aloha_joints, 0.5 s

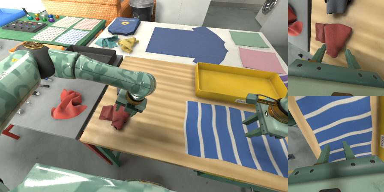R joints 72 76 -79 123 108 -94 -8, 377 -334 972, 5 7 -100, 99 -12 4, 40. L joints 87 23 -106 106 115 -120 126, 396 146 926, 1 39 -92, -1 -92 -39, 60. Torso joints 375. Base. Head 10 52. Camera 127 13 1405, 61 11 -79, 17 -99 0
[1.520, 0.399, -1.853, 1.854, 2.014, -2.086, 2.205, 0.55, 1.251, 1.326, -1.373, 2.144, 1.879, -1.637, -0.139, 0.36, 0.375, 0.000, 0.000, 0.000, 0.173, 0.907]

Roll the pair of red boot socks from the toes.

[1.490, 0.301, -1.927, 1.753, 2.004, -2.118, 2.227, 0.55, 1.250, 1.326, -1.373, 2.144, 1.879, -1.635, -0.141, 0.36, 0.375, 0.000, 0.000, 0.000, 0.173, 0.907]
